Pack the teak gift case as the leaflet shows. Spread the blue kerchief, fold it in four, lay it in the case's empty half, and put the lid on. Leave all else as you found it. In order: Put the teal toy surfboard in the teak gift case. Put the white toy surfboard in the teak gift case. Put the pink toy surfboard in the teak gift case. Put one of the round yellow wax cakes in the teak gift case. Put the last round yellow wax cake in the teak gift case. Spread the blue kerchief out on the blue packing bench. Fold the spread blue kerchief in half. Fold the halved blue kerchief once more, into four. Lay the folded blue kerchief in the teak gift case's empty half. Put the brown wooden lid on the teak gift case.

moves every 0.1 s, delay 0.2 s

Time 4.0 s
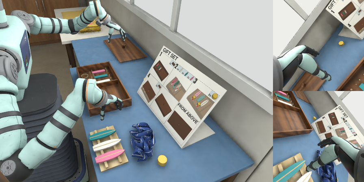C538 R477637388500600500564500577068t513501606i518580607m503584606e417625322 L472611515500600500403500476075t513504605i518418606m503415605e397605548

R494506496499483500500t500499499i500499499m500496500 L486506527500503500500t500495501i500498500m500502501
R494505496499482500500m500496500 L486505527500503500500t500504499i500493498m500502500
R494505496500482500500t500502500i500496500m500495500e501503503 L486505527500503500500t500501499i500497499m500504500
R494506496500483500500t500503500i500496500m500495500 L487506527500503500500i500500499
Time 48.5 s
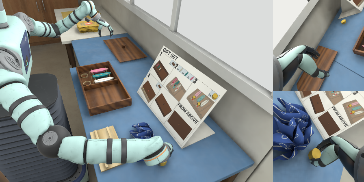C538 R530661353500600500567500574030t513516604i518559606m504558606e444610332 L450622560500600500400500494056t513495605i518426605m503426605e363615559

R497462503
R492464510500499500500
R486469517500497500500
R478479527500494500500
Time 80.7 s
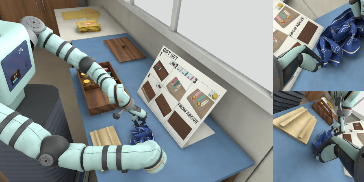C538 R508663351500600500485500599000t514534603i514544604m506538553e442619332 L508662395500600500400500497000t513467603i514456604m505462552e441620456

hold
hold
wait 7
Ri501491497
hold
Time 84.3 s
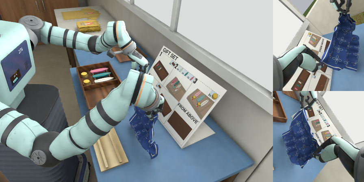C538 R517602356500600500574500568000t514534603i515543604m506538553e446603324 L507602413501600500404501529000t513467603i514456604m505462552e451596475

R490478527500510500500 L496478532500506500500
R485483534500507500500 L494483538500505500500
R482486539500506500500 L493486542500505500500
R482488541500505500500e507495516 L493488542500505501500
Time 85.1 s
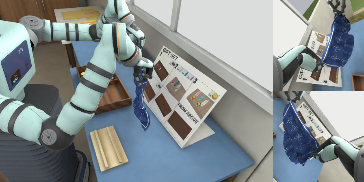C538 R506589385500600500588500547000t514534603i515543604m506538553e451595333 L503589445501600499411501545000t513467603i514456604m505462552e446593499

R485490532501504500500e506488517 L494490533501504501500
R488493524501503500500e504491514 L495493525500503500500
R492495513e502495509 L497495514500502500500
hold
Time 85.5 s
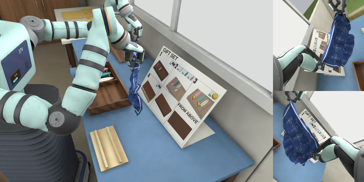C538 R499585400501600500591500541000t514534603i515543604m506538553e454590339 L500585460501600499414501551000t514467603i514456604m505462552e441592508

hold
R499499498 L499498498501500500500
hold
hold
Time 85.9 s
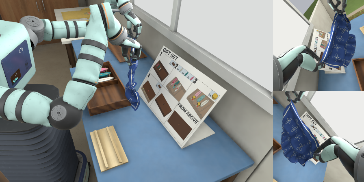C538 R499585401501600500591500541000t514534603i515543604m506538553e454589340 L500585461500600499414500552000t514467603i514456604m505462552e441591509

hold
R499499498 L498499499
L499499498
hold
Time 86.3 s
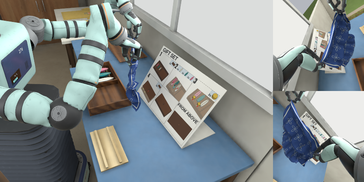C538 R499585401501600500591500542000t514534603i515543604m506538553e454589340 L500585461500600500414500552000t514467603i514456604m505462552e441591509

hold
hold
hold
hold
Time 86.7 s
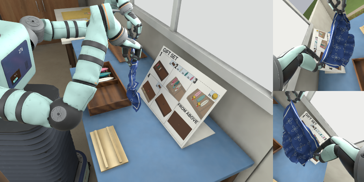C538 R499585401501600500591500541000t514534603i515543604m506538553e454589340 L500585461500600500414500552000t514467603i514456604m505462552e441591508

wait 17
B498505503
B496513508
B493522514
R497497506499500500500 B489531520
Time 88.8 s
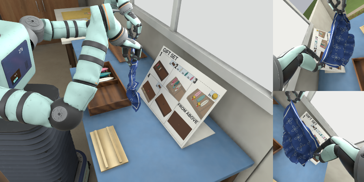C538 R498585403500600501591499542000t514534603i515543604m506538553e454589343 L499585463500600500414500551000t514467603i514456604m505462552e439591512

B486540525
B484546530
B481552534
B479557536
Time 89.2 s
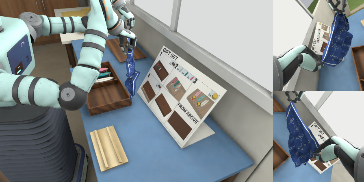C538 R490585436500600500586500550000t514534603i515543604m506538553e452589367 L486585497500600500410500543000t514467603i514456604m505462552e424591534

B478560538
R497498501 B477562540
B477563541
B478562540
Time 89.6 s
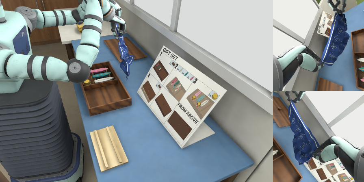C538 R477585473500600500581500559000t514534603i515543604m506538553e446589404 L467585532500600500406500533000t513467603i514456604m505462552e399591567

B478560539
B479557537
Rt501510497 B482551533
B484545529
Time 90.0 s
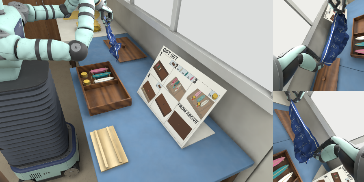C538 R458585514500600499573500568000t513534603i515543604m506538553e435589441 L440585571500600500402500522000t513467603i514456604m505462552e369591597

B486538524
Ri501490496 B489530519
B493521514
B496513508
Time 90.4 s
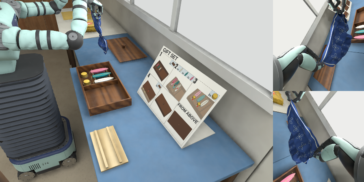C538 R441585539501600500567500574000t513535603i515543604m506538553e426589463 L419585595500600500401500514000t513467603i514456604m505462552e348591613

Rt501510496
hold
hold
hold
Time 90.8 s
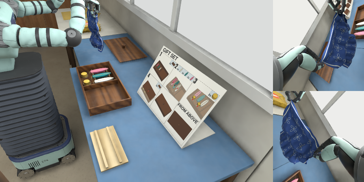C538 R440585541500600500567500575000t513535603i515543604m506538553e424589467 L417585597500600500401500513000t513467603i514456604m505462552e344591617

hold
hold
hold
hold
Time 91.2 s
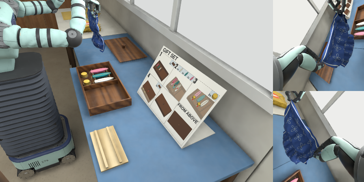C538 R440585542500600500567500575000t513535603i515543604m506538553e424589468 L417585597500600500401500513000t513467603i514456604m505462552e344591617

hold
hold
hold
hold
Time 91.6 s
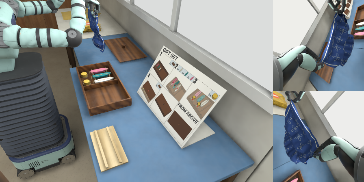C538 R440585541500600500567500575000t513535603i515543604m506538553e424589468 L417585597500600500401500513000t513467603i514456604m505462552e344591617

hold
hold
hold
hold
hold
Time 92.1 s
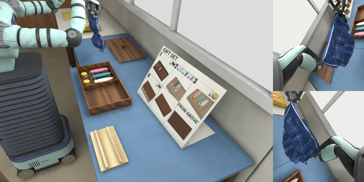C538 R440585541500600500567500575000t513535603i515543604m506538553e424589468 L417585597500600500401500513000t513467603i514456604m505462552e344591617

hold
hold
hold
hold
hold
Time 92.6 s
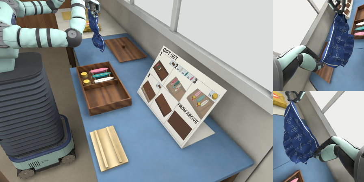C538 R440585541500600500567500575000t513535603i515543604m506538553e424589468 L417585597500600500401500513000t513467603i514456604m505462552e344591617

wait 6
R503503504 L503503504
R508509510 L508509510
R513514514 L512514514
R515516518 L514515517
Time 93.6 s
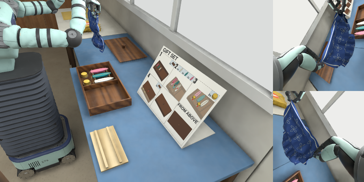C538 R443588545500600500566500575000t513535603i515543604m506538553e423591470 L420588600500600500401500513000t513467603i514456604m505462552e344593616

R515517519 L515516518
R515517518 L515517517
R514515517 L513516517
R513514516 L512514516501499499500
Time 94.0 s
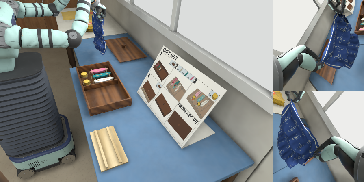C538 R449595552500600499566501575000t513535603i515543604m506538553e420594476 L426595608500600499401500513000t513467603i514456604m505462552e347597613

R510511512 L510511512
R507508508 L507507508
R503503503 L503502503
L500499499501500500500
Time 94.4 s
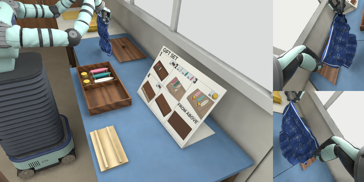C538 R454601559500600499566501575000t513535603i515543604m506538553e418594480 L431601614500600500401500512000t513467603i514456604m505462552e348599611

R499498498
hold
hold
hold
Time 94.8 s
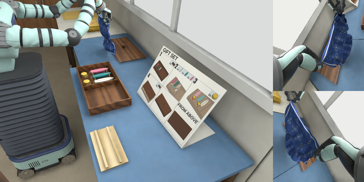C538 R454601559500600500566500575000t513535603i515543604m506538553e418594481 L431601614500600500401500512000t513467603i514456604m505462552e349599611

hold
hold
hold
hold
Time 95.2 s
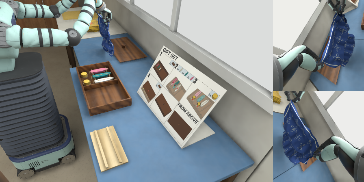C538 R454601559500600500567500575000t513535603i515543604m506538553e418594481 L431601615500600500401500512000t513467603i514456604m505462552e349599611

hold
hold
hold
hold
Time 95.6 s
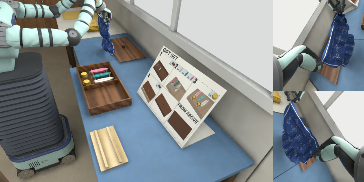C538 R454601559500600500567500575000t513535603i515543604m506538553e418594481 L431601615500600500401500512000t513467603i514456604m505462552e349599611

hold
hold
hold
hold
hold
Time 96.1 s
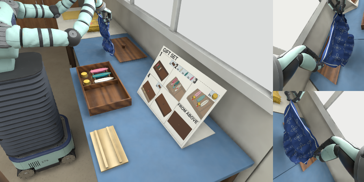C538 R454601559500600500567500575000t513535603i515543604m506538553e418594481 L431601615500600500401500512000t513467603i514456604m505462552e349599611

hold
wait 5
R499509498 L499509498e501509496
R497521498501501500500 L497520498e497518496
R488527495501503498500 L489527494501501497500
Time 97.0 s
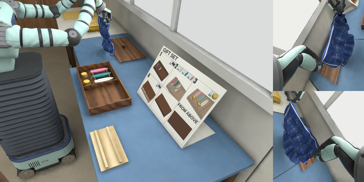C538 R454605559500600500567500575000t513535603i515543604m506538553e418595480 L431605614500600500401500512000t513467603i514456604m505462552e349600611

R479528491501504495500 L479528491502501493500
R471524488501504493500 L470524488503502491500
R466520486501505492500 L465520485504502491500
R463517485501505492500 L463517484504502491500e461536497
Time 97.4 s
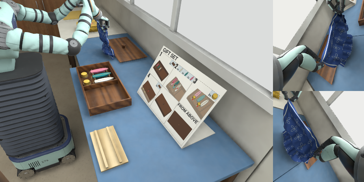C538 R445617555509600502571492570000t513535603i515543604m506538553e416608474 L421617611511599505402510514000t513467603i514455604m505462552e337616612

R463516484500505492500 L463516484504502491500e461534493
R464517485500505493500 L464518484504503491500e459533490
R466520486501505493500 L466520484504503491500e458532485
R468523487501505492500 L467523485504502491500e458532479
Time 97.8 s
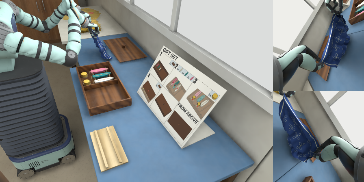C538 R429625549521598503574482564000t513535603i515543604m506538553e412621468 L406625604526596511405524519000t513467603i514455604m505462552e318631609

R469525487501505492500 L469525486504502491500e456531473
R471528487502504492500 L472528487505502491500e455529467
R474530489502504491500 L474531488505502491500e455526462
R478533490502505491500 L478534489505502490500i502509497e456521459
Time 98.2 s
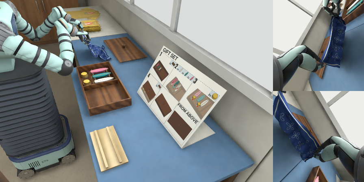C538 R417637544534594504575470558000t513535603i515543604m506538553e404632463 L393637598540590517410536524000t513467603i514455604m505462552e298645597

R481536492502505492500 L482536491506502490500e458515459
R485537494502504492500 L486537493506502490500t501491497e463509463
R489536496503503492500 L489536495505502491500i501509496e469504470
R493529497503502494500 L492529497504501492500
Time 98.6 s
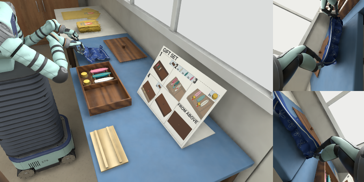C538 R410651541545589505575459553000t513535603i515543604m506538553e399639458 L387651596552583522416545529000t514467603i515456604m505462552e280652579

R496520498502502496500 L495520498504501494500
R498510498t501504498i500497498m500500502 L498510498t500496498i500503498m500500502
R499502499500500499500t500492500i498508500m500499506 L499502499t499507501i499492501m500501506
R499499499t500484501i498517501 Lt499514501i498485501m500500506
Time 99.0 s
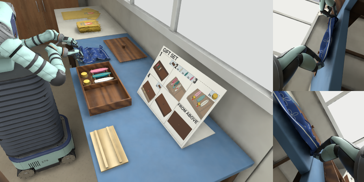C538 R408661540551586506573453549000t513535603i515544604m506537554e396641457 L385661595559577525420551533000t513467603i514455604m505462553e272651574

Rt500483501i498517501 Lt499516502i499484502m500501507
Rt500489501m500500502 Lt500510501i499490501
Ri500504500m500500502
Rm500500504 Lm500500502
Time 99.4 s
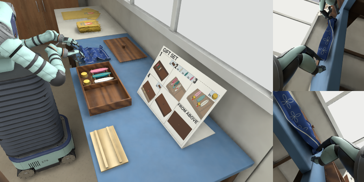C538 R408661540552585506573452549016t513519604i513560605m506537559e396641457 L385661595559577525420551533016t512481605i513440606m505464561e272651574

hold
hold
R499497499 L499497498
R495490496 L494489496
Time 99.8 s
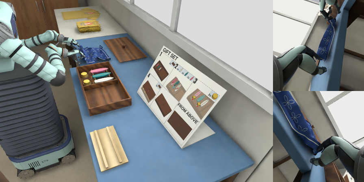C538 R408661540552585506573452549018t513518605i513561605m506536563e396641457 L385661595559577525420551533018t513482605i512439606m505464563e272651574

R492483493 L490480495
R495479494500500503500 L494477497498499504500
R501478498499501506500 L502479500496498508500
R510481502499501510500e503497507 L510483504494497512500
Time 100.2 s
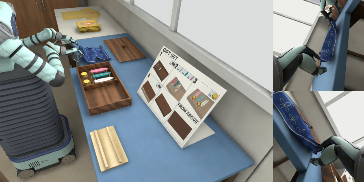C538 R406655538550586506574454550018t513518605i513561605m506537563e395642456 L382654594557578524419549532018t513482605i512439606m505464563e272651575

R517485506499500514500e508493508 L515486507492496515500
R520486508498500515500e507492510 L518486508492496515500
R520485508498500516500 L518486508492496515500
R520485508499499516500 L517487507492496516500
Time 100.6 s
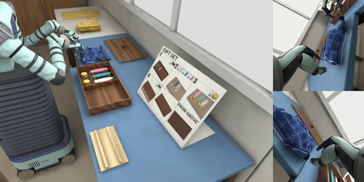C538 R412649541532595503581471550018t513518605i513561605m506537563e396640460 L388649597539591517409535522018t513482605i512439606m505464563e287651586

R521487508499499516500t500498500i500502500 L517487507492496516500e543483530
R522488507499500515500 L518488508492495516500e543480526
R524490508499500514500e517481510 L520490508493495515500t500502500i500499500e541477524
R531492510500499509500e522475506 L525490509494496513500i500498500e540477518
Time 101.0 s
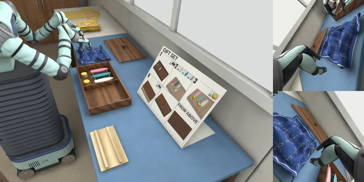C538 R421644545508600501586493551020t513517605i513562605m506537563e399636467 L395644600515599507402514513018t513482605i512439606m505464563e305643599

R538494513e520476505 L531491511495496509500e541479511
R540497513501498500500 L537494513498496504500e540484502
R538499511501498499500 L540498514500497501500e538488496
R529499508 L534499510500498499500
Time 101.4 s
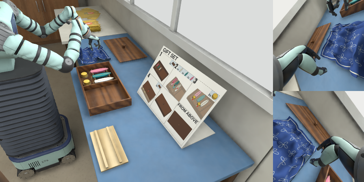C538 R436642551498600500585501553021t513516605i513563605m506537563e408625470 L409642606500600500400500506020t513484605i513437606m505464563e323634605

R519499505501499498500 L523500506501498499500
R509499501 L510499502
hold
hold
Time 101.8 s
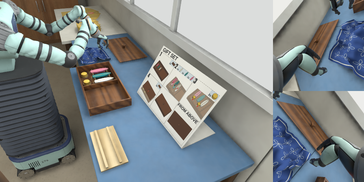C538 R446642554500600500584500554021t513516605i513563605m506537563e410621472 L420642610499600500400499503020t513484605i513437606m505464563e332630604

R499498499500500500500 L499499499500500499500
L500499499
hold
R499499499
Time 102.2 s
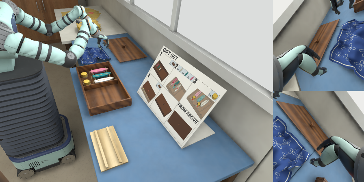C538 R446642554500600500584500554021t513516605i513563605m506537563e411621472 L420642610500600500400500503020t513484605i513437606m505464563e332631603

hold
hold
R499499499
hold
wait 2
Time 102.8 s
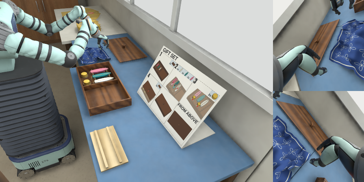C538 R446642555500600500584500554021t513516605i513563605m506537563e410621472 L420642610500600500400500503020t513484605i513437606m505464563e332631603

R504507502 L506506495t500498500i500502500
R509516504t500504500i500498500 L513515492
R513522506t500503500i500499500 L518521490
R514524507t500507499i500494499m500500498 L519523489
R511523506t500502500i500497500m499500500 L516522490
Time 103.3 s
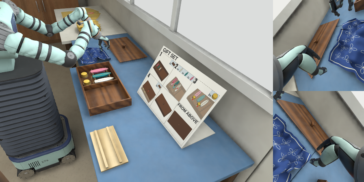C538 R450649557500600500584500554018t513518605i513562605m506537563e410621473 L425649607500600500400500503018t513482605i513439606m505464563e335632600

R508520504t500504499i500497500m500500499 L511520492
R504518501t500499500i500501500m500500501 L505518495
R501516500t500502500i500498500 L501518497
R500515499t500506499i500493499m500500498 L500516499
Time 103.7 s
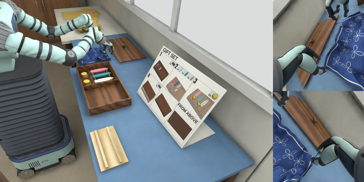C538 R454659559500600500584500554013t513522604i513559605m505536562e409621476 L430659604500600500400500503018t513482605i513439606m505464563e337633596

R499513499t500501500i500500501m499500500 L500514499
R499507499t500497501m500500501 L499507499
Rt500495501m500500501 L499501499
hold
